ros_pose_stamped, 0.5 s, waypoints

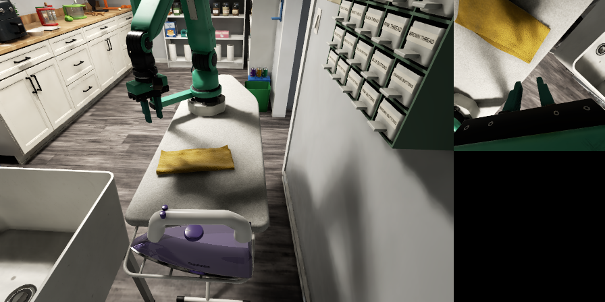R 164 -331 1019, 0 0 -100, 12 -99 0, 30. Camera 840 -619 1389, -61 53 -59, 66 75 0
pose: {position: {x: 0.1641, y: -0.3308, z: 1.0188}, orientation: {x: 0.998, y: 0.061, z: 0.001, w: 0.002}}
gripper: {position: 0.0302}

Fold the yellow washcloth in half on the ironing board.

finished: true
